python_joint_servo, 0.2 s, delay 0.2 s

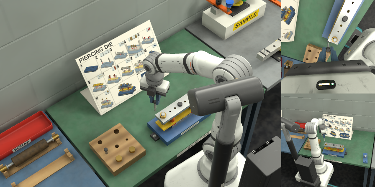R joints -13 -4 128 0 56 70, 392 77 221, 1 1 -100, -84 -55 -1, 15. Torso joints 466. Base. Camera -519 673 1556, 56 -33 -76, -55 -83 -5
arm.servo_j([-0.226, -0.068, 2.225, 0.005, 0.978, 1.213])
arm.gripper.move(0.015)
torso.move(0.466)
base.move(0.000, 0.000, 0.000)

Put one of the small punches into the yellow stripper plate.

arm.servo_j([0.100, -0.131, 2.227, -0.001, 1.044, 1.106])
arm.gripper.move(0.009)
